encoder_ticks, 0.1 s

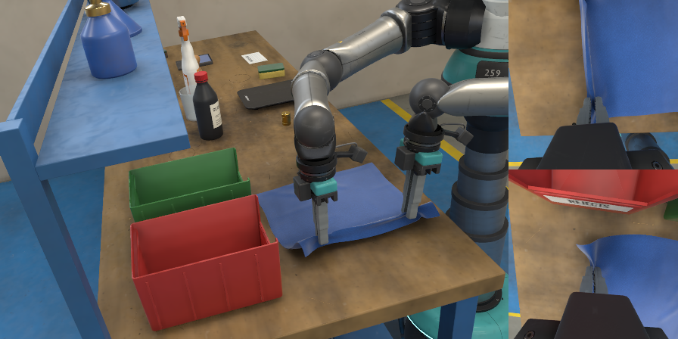R joints 80 32 -77 61 79 -92 71, 531 -204 36, 1 1 -100, -68 -73 -2, 2. L joints 89 10 -96 93 -97 79 -138, 395 -79 38, 11 -8 -99, -68 -73 -2, 7. Torso joints 256. Camera 1175 119 622, -70 -50 -51, -52 85 -12
2956,2411,1174,2746,2948,1005,2855,2,3062,2160,961,3112,941,2948,474,7,256

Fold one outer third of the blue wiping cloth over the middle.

2956,2446,1187,2798,2953,1004,2870,2,3078,2145,962,3123,938,2963,499,8,256
